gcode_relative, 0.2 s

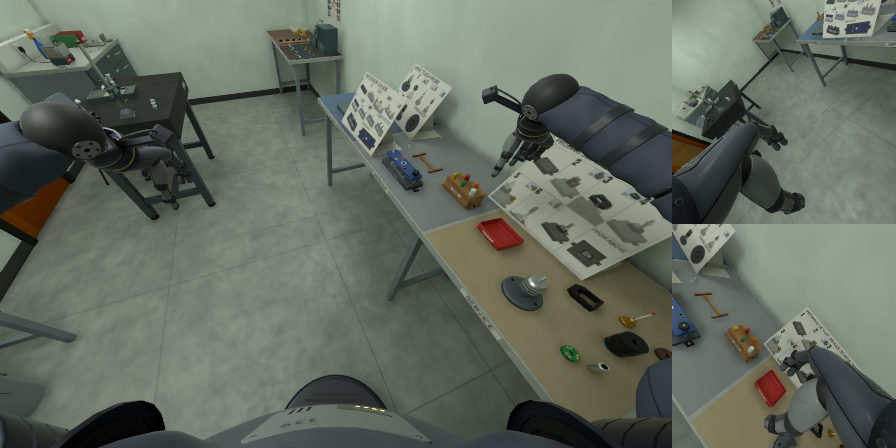R 625 -444 325, 0 0 -100, 64 -77 0, 66, tips 15 6 125, 24 88 126, 6 88 126, -10 40 66, -21 39 59. L 516 359 334, 0 0 -100, -99 -17 0, 73, tips 15 -3 125, 24 -91 126, 6 -91 126, -10 -40 66, -21 -39 59. Base. Head 0 50. Camera 125 0 678, 65 0 -76, 0 -100 0

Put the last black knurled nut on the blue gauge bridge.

M100 (base) 50.3 0.2 0.3
